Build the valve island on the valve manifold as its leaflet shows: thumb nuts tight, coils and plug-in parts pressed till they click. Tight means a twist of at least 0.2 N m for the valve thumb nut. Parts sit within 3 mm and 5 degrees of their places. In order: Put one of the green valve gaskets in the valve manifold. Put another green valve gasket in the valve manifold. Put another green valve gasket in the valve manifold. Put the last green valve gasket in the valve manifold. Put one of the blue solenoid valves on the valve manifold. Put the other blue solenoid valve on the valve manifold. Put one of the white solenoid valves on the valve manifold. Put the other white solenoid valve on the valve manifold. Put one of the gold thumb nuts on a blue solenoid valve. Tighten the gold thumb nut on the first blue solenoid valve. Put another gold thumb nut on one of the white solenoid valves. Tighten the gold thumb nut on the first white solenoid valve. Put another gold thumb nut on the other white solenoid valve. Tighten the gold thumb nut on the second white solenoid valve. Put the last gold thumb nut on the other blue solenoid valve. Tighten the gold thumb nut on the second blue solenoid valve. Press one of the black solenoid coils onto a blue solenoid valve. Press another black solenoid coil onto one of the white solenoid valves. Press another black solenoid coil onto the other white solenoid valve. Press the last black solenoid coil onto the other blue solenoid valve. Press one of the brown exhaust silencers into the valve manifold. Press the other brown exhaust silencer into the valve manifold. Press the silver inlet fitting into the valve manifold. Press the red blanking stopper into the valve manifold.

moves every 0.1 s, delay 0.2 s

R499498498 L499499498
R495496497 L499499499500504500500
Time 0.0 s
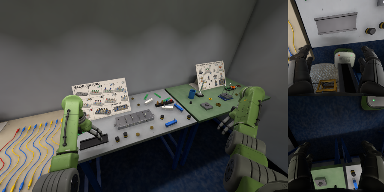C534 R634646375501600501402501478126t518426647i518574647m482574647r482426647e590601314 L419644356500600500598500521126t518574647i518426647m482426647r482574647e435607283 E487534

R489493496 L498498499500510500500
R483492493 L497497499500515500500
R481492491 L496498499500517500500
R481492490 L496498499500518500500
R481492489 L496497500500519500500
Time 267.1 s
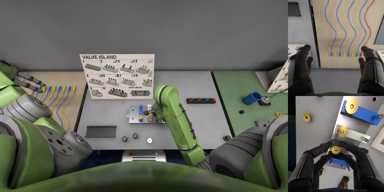C562 R521665303501600499457501590017t519483647i518516647m482516646r482484647e553625236 L355622325500600500400500501126t518574647i518426647m482426647r482574647e411586279 E500562

R501500500500446500500i500500499
R501500499500446500500
R501500499500445500500m500500501
R501500499500445500500
R501499499501446500500e500498499
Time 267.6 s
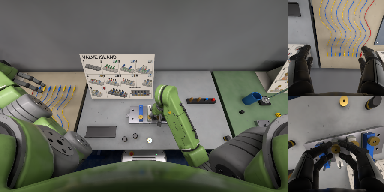C562 R521665303501600501400501509017t518484646i518517646m482516646r482483646e553620235 L355622325500600500400500501126t518574647i518426647m482426647r482574647e411586278 E500562

R501499499501446500500e500503500
R501499499500445500500e500502501
R501500499500445500500e500500501
R501500499500445500500e500500500
R501500498501445500500e500502500 Le500499500
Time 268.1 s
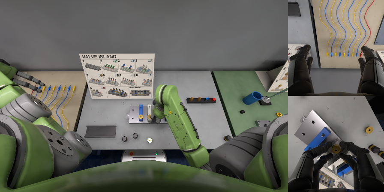C562 R521664303500600501442501419017t518484646i518517646m482516647r482483646e554618235 L355622325500600500400500501126t518574647i518426647m482426647r482574647e411586279 E500562

R500499499501446500500
R501500499500446500500
R501500499500445500500
R501499499501445500500
R501499499501446500500
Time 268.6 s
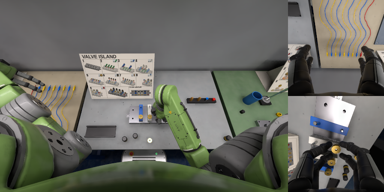C562 R521664303498600501541501409017t518484646i518517646m482516647r482483646e554616235 L355621325500600500400500501126t518574647i518426647m482426647r482574647e411585278 E500562

R501499499500445500500
R501499499500445500500
R501500499501446500500
R501501499501446500500
R501501499500447500500
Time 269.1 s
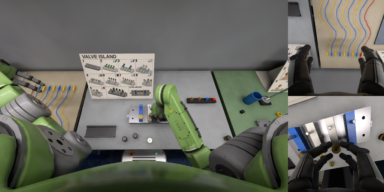C562 R521664303499600499599501490017t518484646i518517646m482516647r482483646e554611234 L355621325500600500400500501126t518574647i518426647m482426647r482574647e411585278 E500562

R501502499500453500500
R501502499500462500500
R501501499500478500500
hold
hold
